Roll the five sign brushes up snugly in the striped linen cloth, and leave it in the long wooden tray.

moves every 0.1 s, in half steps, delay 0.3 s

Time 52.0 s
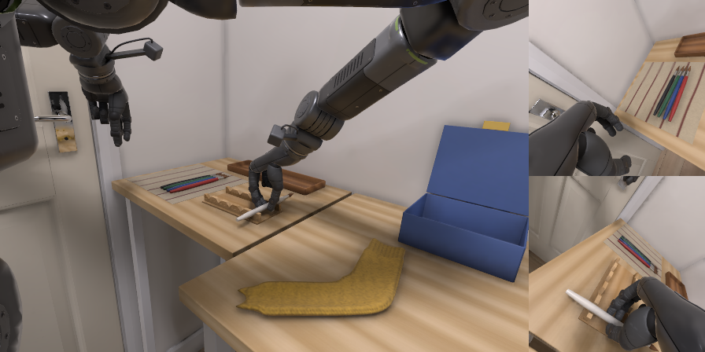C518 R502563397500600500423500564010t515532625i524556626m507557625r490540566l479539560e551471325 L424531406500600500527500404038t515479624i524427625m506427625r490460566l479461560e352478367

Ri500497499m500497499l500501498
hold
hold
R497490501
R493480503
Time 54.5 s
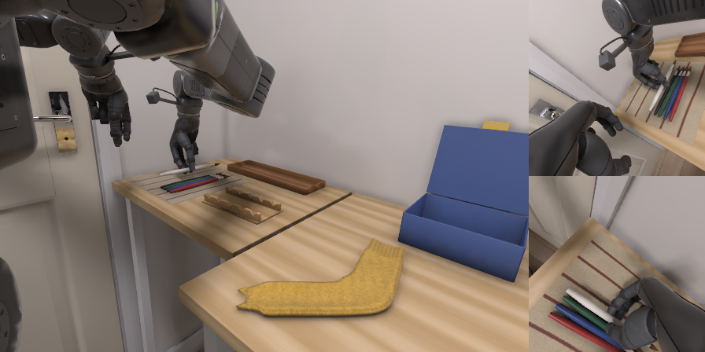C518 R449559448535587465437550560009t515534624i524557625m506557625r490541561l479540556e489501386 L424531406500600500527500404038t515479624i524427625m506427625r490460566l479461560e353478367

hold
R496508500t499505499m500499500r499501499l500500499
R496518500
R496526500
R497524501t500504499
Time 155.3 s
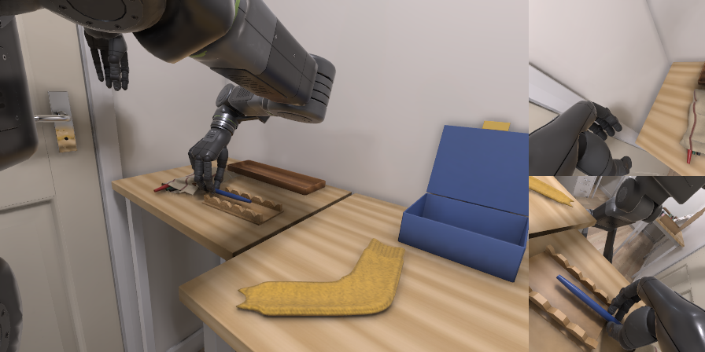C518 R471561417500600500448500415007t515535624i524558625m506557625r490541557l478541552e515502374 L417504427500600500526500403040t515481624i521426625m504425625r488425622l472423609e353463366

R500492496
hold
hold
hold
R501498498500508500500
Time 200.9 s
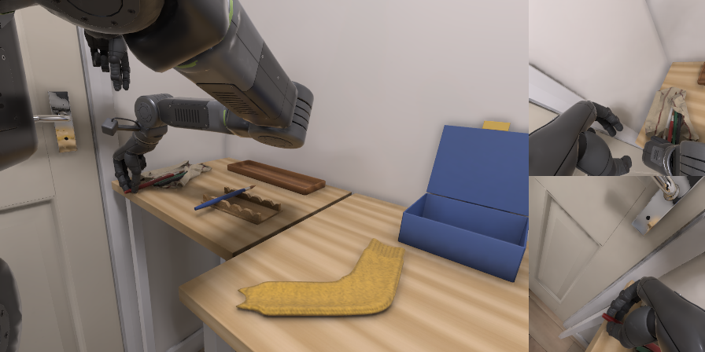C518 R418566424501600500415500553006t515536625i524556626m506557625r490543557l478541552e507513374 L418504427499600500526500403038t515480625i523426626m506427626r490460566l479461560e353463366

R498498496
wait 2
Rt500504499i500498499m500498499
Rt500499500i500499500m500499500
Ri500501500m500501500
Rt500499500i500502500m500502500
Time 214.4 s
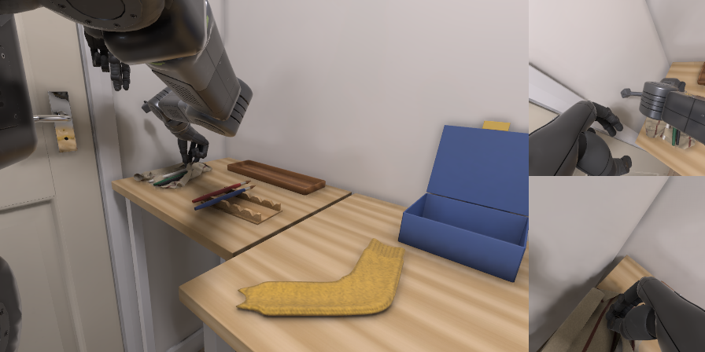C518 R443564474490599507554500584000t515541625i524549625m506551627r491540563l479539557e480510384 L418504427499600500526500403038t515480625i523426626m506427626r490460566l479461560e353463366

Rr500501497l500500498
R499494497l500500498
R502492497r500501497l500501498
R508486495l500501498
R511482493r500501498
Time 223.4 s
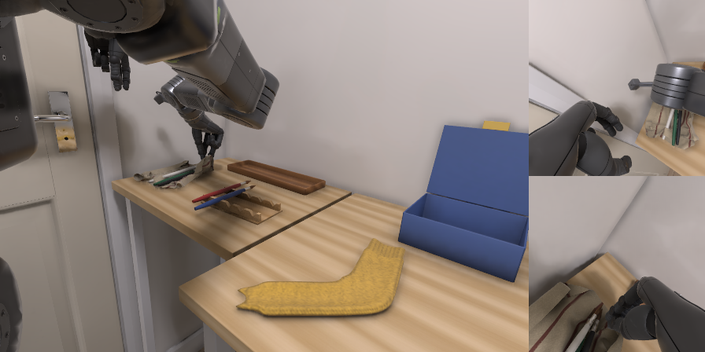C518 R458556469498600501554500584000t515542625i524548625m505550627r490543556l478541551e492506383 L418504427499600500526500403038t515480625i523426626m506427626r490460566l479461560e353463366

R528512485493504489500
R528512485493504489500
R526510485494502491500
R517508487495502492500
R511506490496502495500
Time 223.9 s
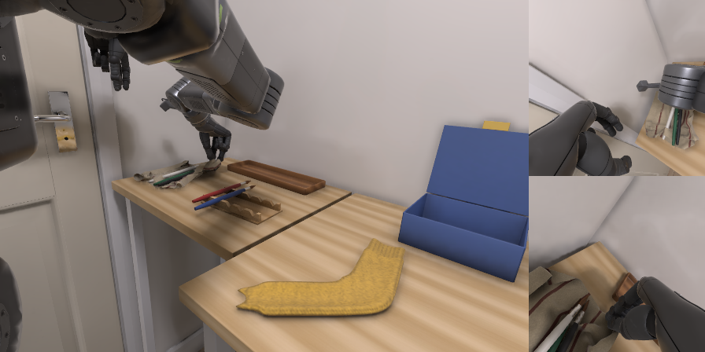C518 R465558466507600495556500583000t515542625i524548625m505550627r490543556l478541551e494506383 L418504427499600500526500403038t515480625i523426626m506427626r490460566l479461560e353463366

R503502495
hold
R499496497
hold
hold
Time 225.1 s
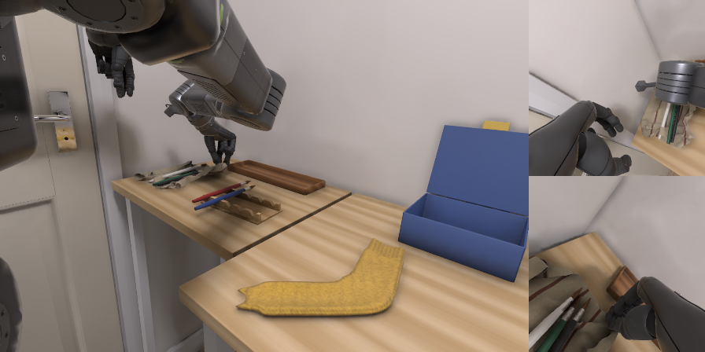C518 R469560464511599492557500582000t515542625i524548625m505550627r490543556l478541551e495507382 L420509427499600500517500401034t515478625i523429626m506428625r490460566l479461560e353467367

L545600507499548494500t500496499i500502500m500502499r500500499l500500499
L548596518496546491500t500502501i500500501m500500501r500500501l500500501
L550594526496546488500t500498500i500501500m500501500
L548586533495542485500t500502500
L544580532495536485500t500502500
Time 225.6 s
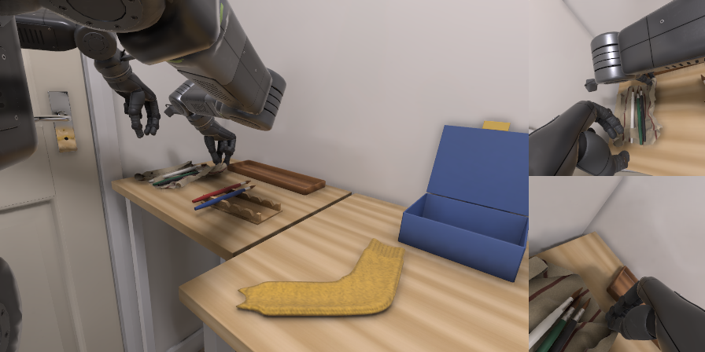C518 R469560464511599492557500582000t515542625i524548625m505550627r490543556l478541551e495507382 L430533428501600499477499403026t515473624i523431625m506432625r490459565l479461559e353481367

L533560526497526486500
L523540517499518490500
L512518507500510496500
L503504499501504498500
hold
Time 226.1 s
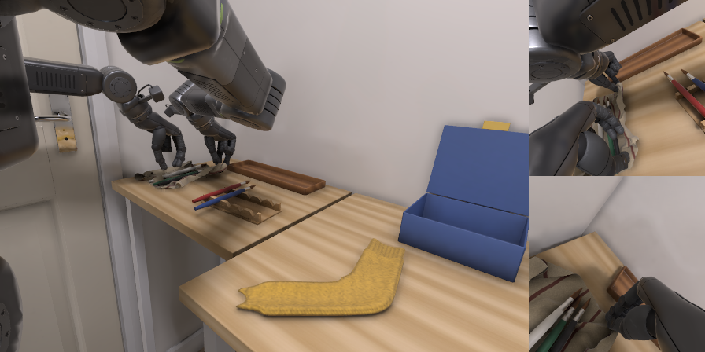C518 R469560464511599492557500582000t515542625i524548625m505550627r490543556l478541551e495507382 L442554435509599493447499415027t515474624i523432625m506432625r490459566l479461560e365496366

hold
L498498499
hold
hold
hold
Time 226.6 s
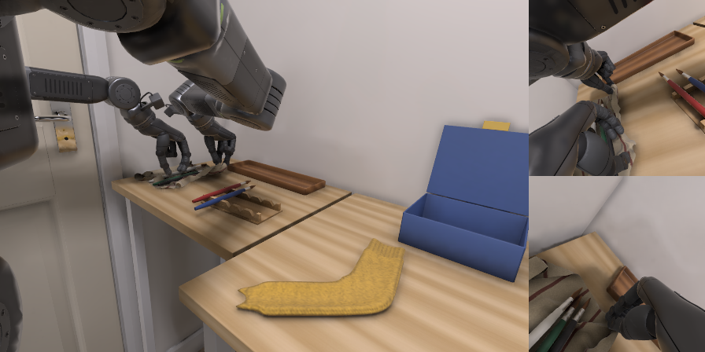C518 R469560464511599492557500582000t515542625i524548625m505550627r490543556l478541551e495507382 L444556436511599492443500418027t515475624i523432625m506432625r490459566l479461560e368498365

hold
L498496496
hold
hold
L497496498
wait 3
L499516497
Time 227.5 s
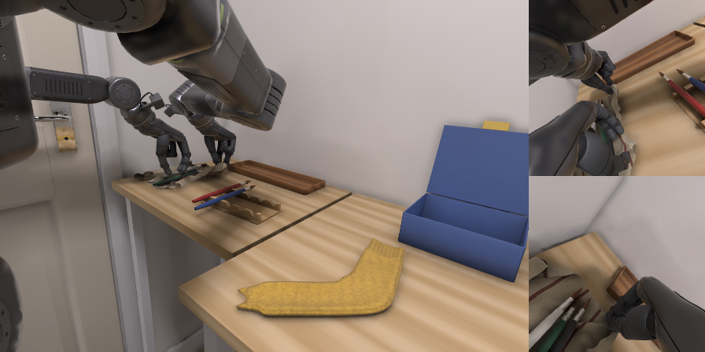C518 R469560464511599492557500582000t515542625i524548625m505550627r490543556l478541551e495507382 L444556436511599492443500418027t515475624i523432625m506432625r490459566l479461560e368498365

L499534497
L499548497e523518493
L498544499
L498528499
hold
hold
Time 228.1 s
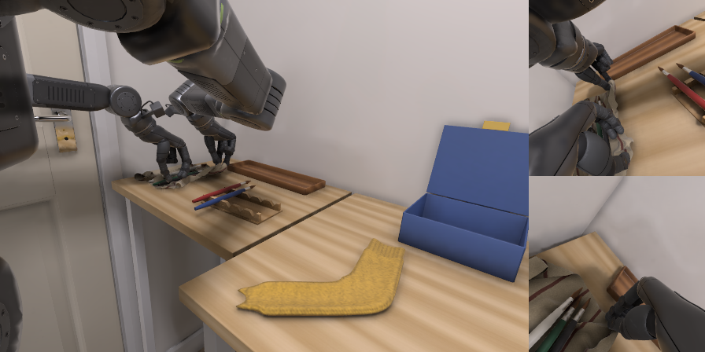C518 R469560464511599492557500582000t515542625i524548625m505550627r490543556l478541551e495507382 L444562436511599492443500418027t515475624i523432625m506432625r490459566l479461560e370501364

Lt500498500i500502500m500501501
Lt500496500i500504500m500503501
hold
Lt500496500i500504500m500504500
Lt500496500i500504500m500504500
Li500504500m500504500
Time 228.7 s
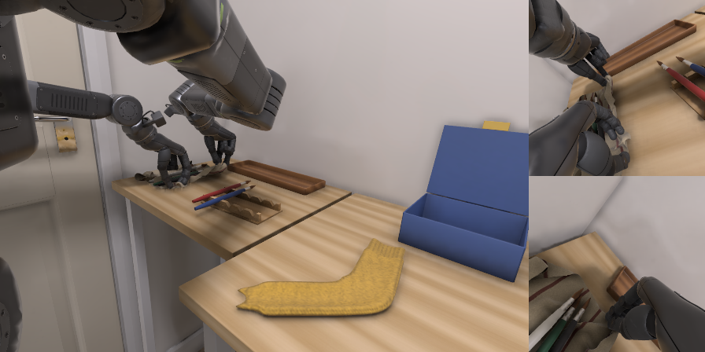C518 R469560464511599492557500582000t515542625i524548625m505550627r490543556l478541551e495507382 L444565436511599493443500418024t515473624i523434625m506434625r490459566l479461560e372502363

Lt500497500i500504500m500503501
Lt500497500i500504500m500503501
Lt500496500i500505500m500503501
Li500505500m500504500
Lt499496500i500505500m500504500
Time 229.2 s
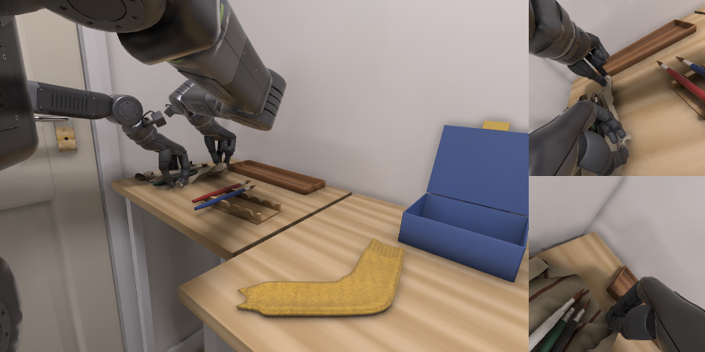C518 R469560464511599492557500582000t515542625i524548625m505550627r490543556l478541551e495507382 L444565436511599493443500418012t515468624i523440625m506441624r490459566l479461560e372502363

Lt499496500i500505500m500504501
Lt500496500i500505500m500504501
Lt500495500i500506499m500504501
Lt500494499m500505500
Lt500494500m500505500
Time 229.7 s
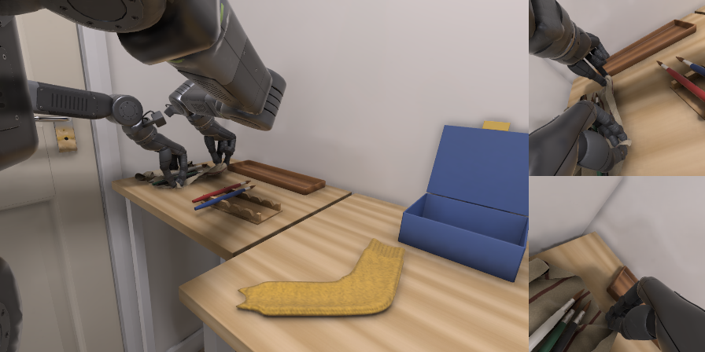C518 R469560464511599492557500582000t515542625i524548625m505550627r490543556l478541551e495507382 L444565436511599493443500418002t515463624i524447626m506447625r490459566l479461560e372502363

Lt500494498m500502499
Lt501488496i498506497m499504497r500500499l500500499
Lt502482494i497509497m499507496r500500497l500500497
Lt502481493i497510496m499508496l501500497
Lr500500497
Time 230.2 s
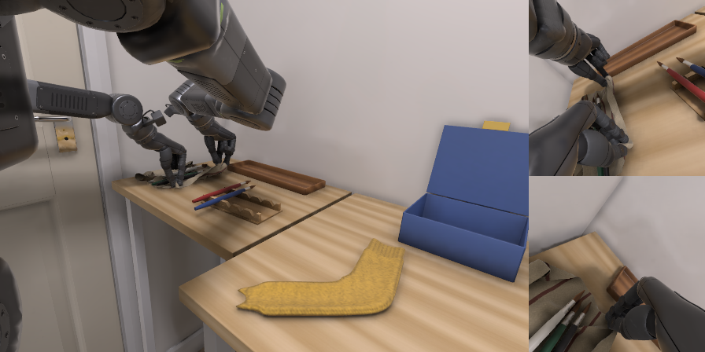C518 R469560464511599492557500582000t515542625i524548625m505550627r490543556l478541551e495507382 L444565436511599493443500418000t515463626i525450626m507451626r490459566l479461560e372502363

Lr500500497l501499498
Ll500500498
Lr500500497l500500498
Li495508497r500500497l500500498
Ll500499498
L498500496r500499497l500499498
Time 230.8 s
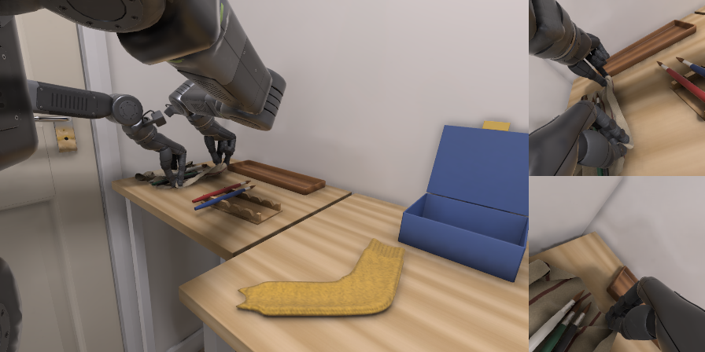C518 R469560464511599492557500582000t515542625i524548625m505550627r490543556l478541551e495507382 L444565436511599493443500418000t515461625i526451625m506450625r490460561l479460555e372502363

R502498497501502498500 L499498494500502500500l500499498
R506498494499504497500 L499494490498504499500i497509496
R510498492499508497500 L501490487498508499500r499499499l500499499
R514496490498510499500 L502484485499510497500
R515496488498510499500 L503480483499510497500r499499499
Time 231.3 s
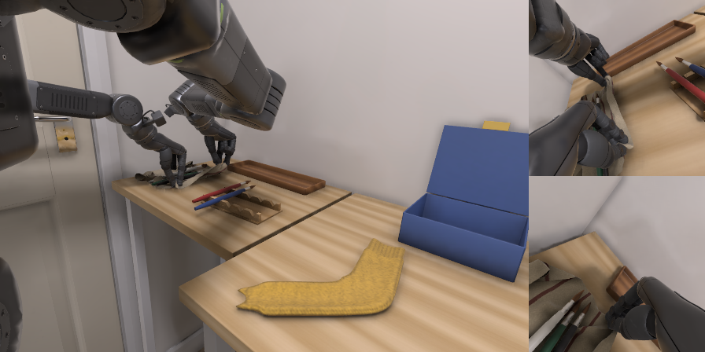C518 R469560464512599492558500582000t515542625i524548625m505550627r490543556l478541551e495507382 L444565436511599492443500418000t514461625i524451625m506451625r491459557l478459552e372502363

R517496487498510499500 L503480483499510497500r500499499
R516496489499510497500 L506480483497512498500
R516496489499510497500 L506484483497510498500
R516498489499508497500 L507488481498508499500r500499500
R517500487498506499500 L508492479
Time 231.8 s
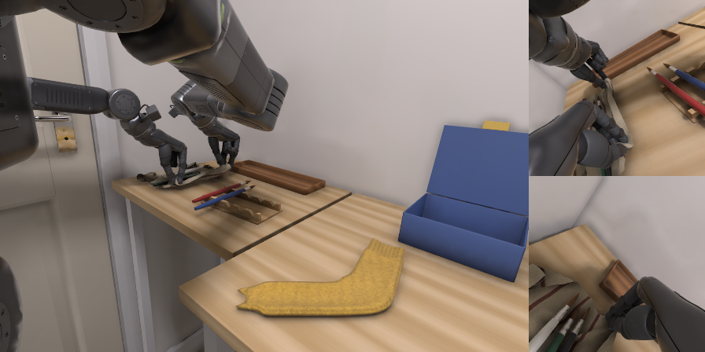C518 R473560462512599490564500577000t515542625i524548625m505549627r490543556l478541551e496507382 L445562433512599490436500423000t514461625i524450625m506450625r490458556l478458551e369502364

R517500485 L508496479500504500500
R517500485 L508500479
R516500486 L510502480
R516502486 L510502480
R515502488 L510502480
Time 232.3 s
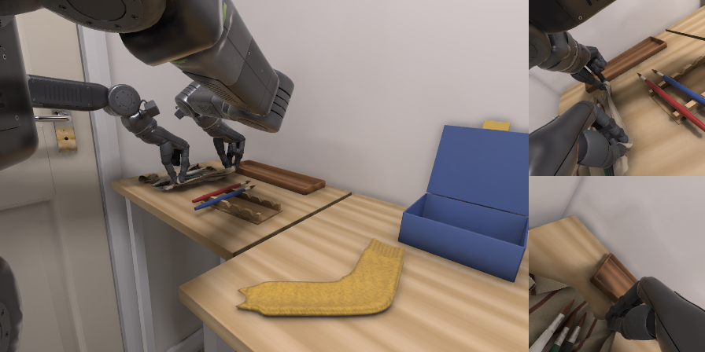C518 R477561459513599488568500573000t515542625i524548625m505549627r490543556l478541551e498507381 L447560429512599489432500427000t514461625i524450625m506450625r490457556l478458551e368502364

R514500490 L506502483
R510498492 L506500487
R504496493e507494500
L500498493
R501496498
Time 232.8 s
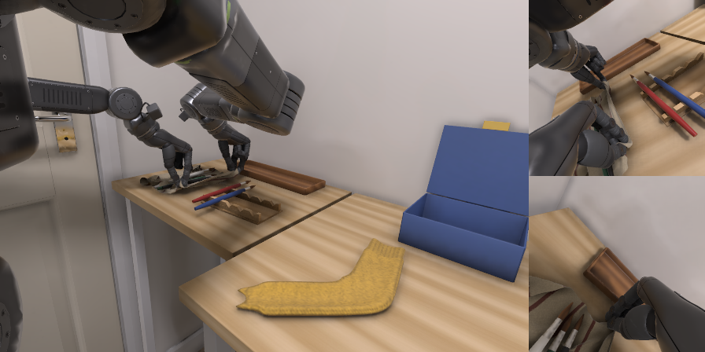C518 R481562456513598488568500573000t516541625i524548625m505547626r490543556l478541551e503508378 L450561425512599488432500427000t514461625i524450626m506450625r490457556l478458551e367502364

L498498496
hold
hold
hold
hold
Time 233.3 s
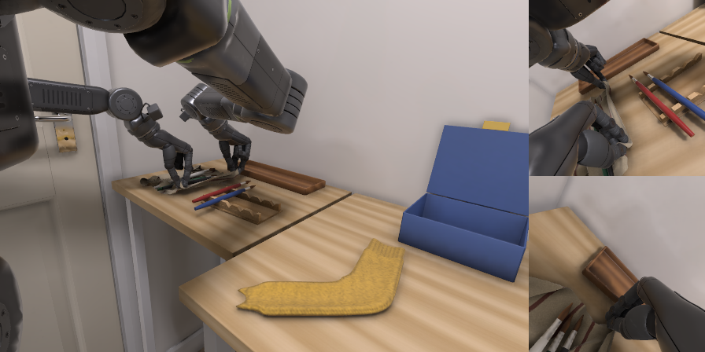C518 R481562456513598488568500573000t516542625i524548625m505546625r490543556l478541551e504507378 L450561425512599488432500427000t514461625i524450626m506450625r490457556l478458551e367503364

hold
hold
hold
hold
hold
hold
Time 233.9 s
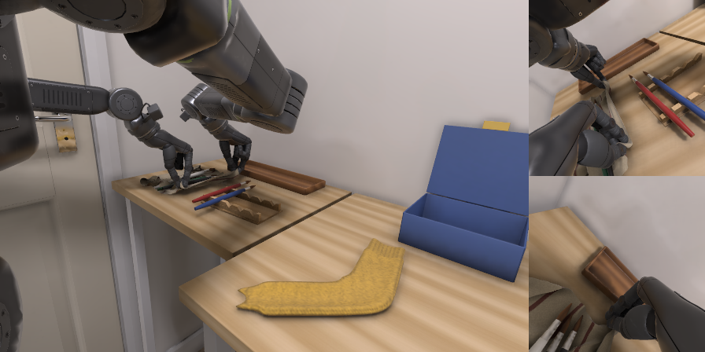C518 R481562456513598488568500573000t516543625i524549625m505544624r490543556l478541551e504507378 L450561425512599488432500427000t514461625i524450626m506450625r490457556l478458551e367503364

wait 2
R503500495 L498502496
R507504493 L499506494
R511508490 L499508494
R511508490 L499508494
R511508490 L497508493
R509506489m500496497 L497508493
R507502493t500509496i499500499m501502499r500499502l500500501 L496506495t502491497i499502499m500500498r500501502l500501501
Rt499495499i500508501m502514501r500497506l501499503 L496502495t501507499i501488501m501487500r500501503l501503503
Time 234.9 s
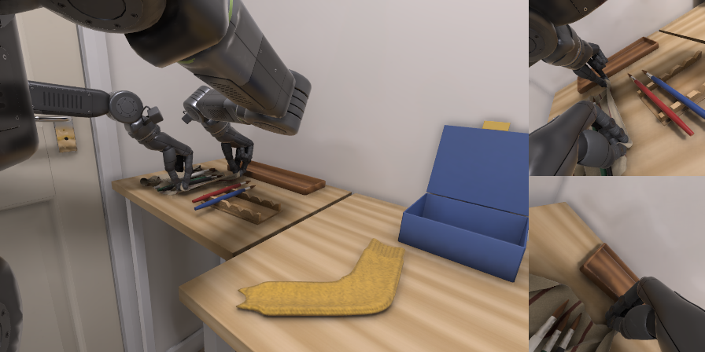C518 R483564455513598488568500573000t516543625i524549625m505544624r490543556l478541551e506508377 L450563424512599488432500427000t514461625i524450626m506450625r490457556l478458551e368504363

Rt499487499i500515500m501517501r500498507l500499505 Lt500518500i501478501m500482500r500502508l501502507
Rt499483500i500512500m501518501l500499504 Lt500522500i500480499m500482500r500501505
R497498498t500488501i500513500m500512501r500500502 Lt500515500i499486499m500487500
Rt500494500i500507499r500500502l500500502 Lt500505500i498495499r500500502l500500502
Rt500499500r500500502 Li499499500
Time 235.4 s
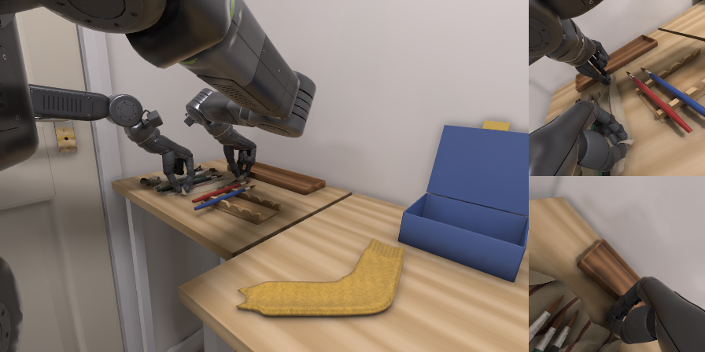C518 R485565454513598488568500573001t515539624i524554627m506555625r490541561l478540554e507508376 L450565424512599488432500427011t515466624i525440626m507440625r490458560l479461554e367504363

Rl501500502 Lr500500502
Rr500500502 Ll500500501
Lr500501501
R498498496r500499501l500499501 L498498496r500501501
R499498494 L496498495
Rm500501500
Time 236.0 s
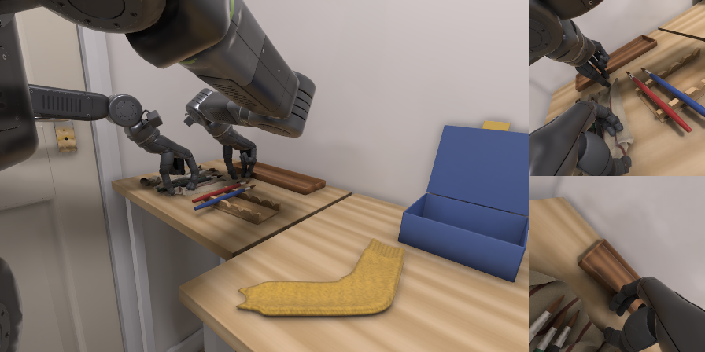C518 R485565454513598488568500573024t515527624i524566625m506566625r490541565l478540558e507509376 L450565424512599488432500427038t515480625i524427626m507427625r490459565l478461559e367504363

R499496494l501500501 L494496494
R496494495m500500499 L494494494
R497490493m500499500 L494492494
R496482495 L494482494
R499470494 L493472493
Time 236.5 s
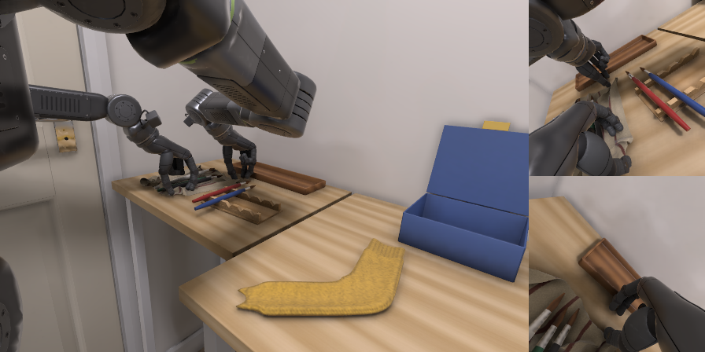C518 R485565453513598488568500573025t515527625i524566625m506567625r490540566l479539559e507509376 L450565423512599488432500427038t515480625i524427626m507427625r490460566l478461560e366505363

R496460495500498500500 L492460490500498500500e480474509
R494454494500492500500 L491454487502494501500
R488456490502476501500 L484450480502486504500
R484462485502458504500 L477450473505478508500
R478470479503442507500e558480468 L466450467507468511500
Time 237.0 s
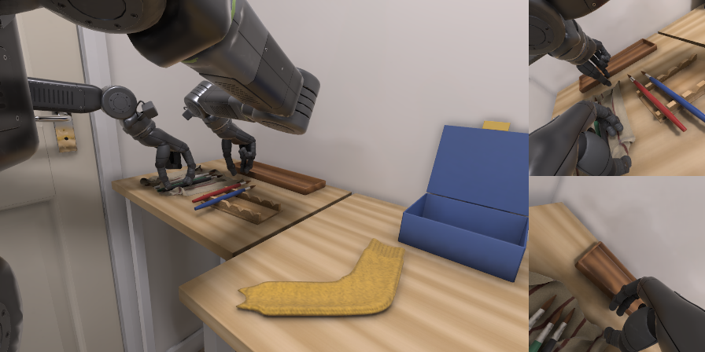C518 R484559452513599488567500574024t515527625i524566625m506566625r490540566l479539560e509507376 L449559422512599488433500426038t515480625i524427626m507427625r490460566l478461560e363502364

R475474475502430508500e562478461 L462450462508462514500
R472476473502424508500e562476458 L461450461508456514500
R469476474502422508500e554478459 L462450462509454513500
R467480477501422510500e546478465 L462454467505452510500
R463484479499422509500 L460456470502450508500
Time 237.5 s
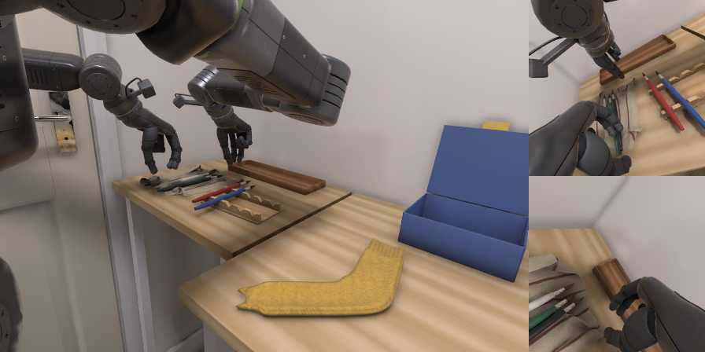C518 R480552449512599495530501595024t515527625i524566625m506566625r490540566l479539560e519503370 L441547416506600496452499412038t515480625i524427626m507427625r490460566l478461560e354493366

R462490478498422511500 L461462475500448504500
R459490479496424510500 L463464477501446503500
R461492480496426510500 L466466479499446502500
R461494483497430508500 L468468480499448502500e515484502
R471494486498446506500 L474474486497460501500e515484502
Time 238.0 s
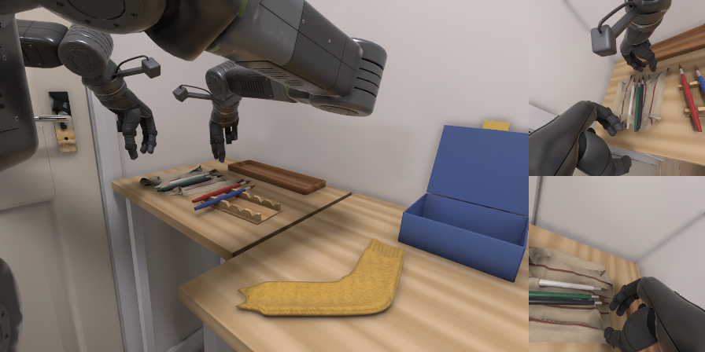C518 R471548444506600501466501594024t515527625i524566625m506566625r490540566l479539560e529498363 L432537409500600501491501400038t515480625i524427626m507427625r490460566l478461560e351486367

R479494489498464506500 L481480488499472502500
R488496493498482503500
R495498497499492502500
L499498497500500500500
hold
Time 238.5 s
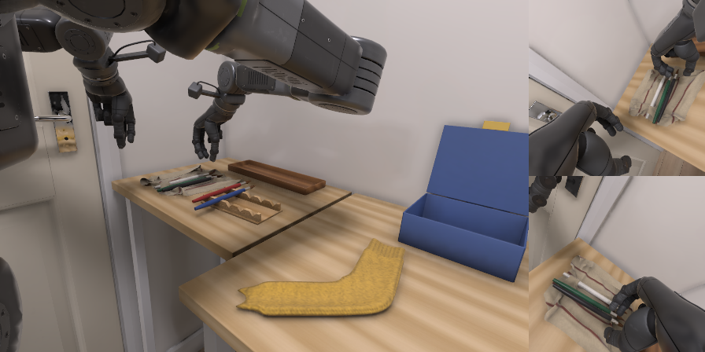C518 R464548440500600500428500569024t515527625i524566625m506566625r490540566l479539560e529498363 L426531406500600501525501403038t515480625i524427626m507427625r490460566l478461560e354482367

hold
R495504497
R489514495
R482528495
R477536495500498500500
R474540496
